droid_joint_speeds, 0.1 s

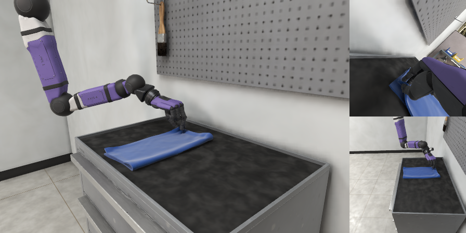R joints -53 3 108 37 -50 -15, 414 349 33, 32 15 -93, 84 40 36, 2, tips 16 37 122, 24 54 121, 7 54 124, -8 28 65, -17 31 58. Torso joints 389. Base. Camera 1088 -210 321, -76 60 -27, 62 78 -2

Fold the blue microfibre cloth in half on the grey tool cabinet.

[0.00, 0.00, 0.00, 0.00, 0.00, 0.00, 0.62, -0.003, -0.060, 0.001, -0.002, 0.048, -0.001, 0.001, 0.056, -0.003, 0.000, 0.000, 0.000, 0.000, 0.004, 0.025, 0.000, 0.000, 0.000, 0.00]
